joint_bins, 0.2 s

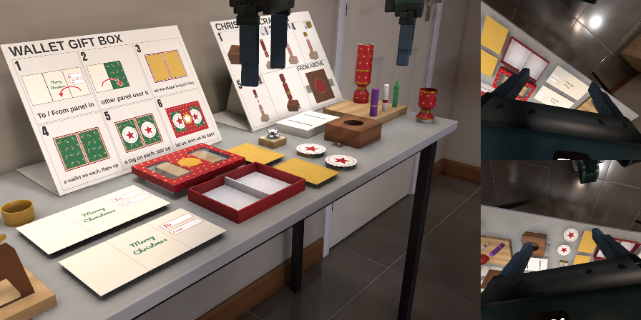R joints -8 110 17 124 -68 86 -142, 331 -348 238, 0 0 -100, 0 100 0, 110. L joints 105 15 -88 77 -77 99 -116, 492 32 272, 0 0 -100, 0 100 0, 110. Torso joints 355. Base. Camera 294 652 398, 33 -87 -37, -94 -35 -1

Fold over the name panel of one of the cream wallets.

128 128 128 128 128 128 128 255 128 128 128 128 128 128 128 255 128 140 141 120
